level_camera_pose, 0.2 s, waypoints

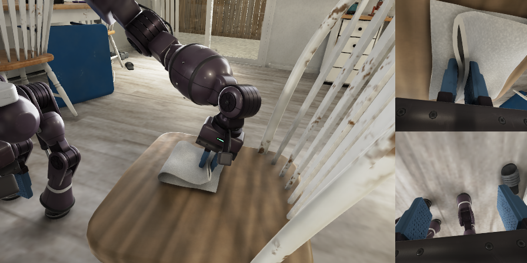R -306 303 283, 0 100 0, -35 0 -94, 94. L 44 349 501, -30 95 8, -92 -31 23, 14. Camera 836, 2 47 88, 100 -5 0
R424576321500600500465500406094 L511587375470595508408469523014

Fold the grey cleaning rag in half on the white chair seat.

L514583374470595508408469523034
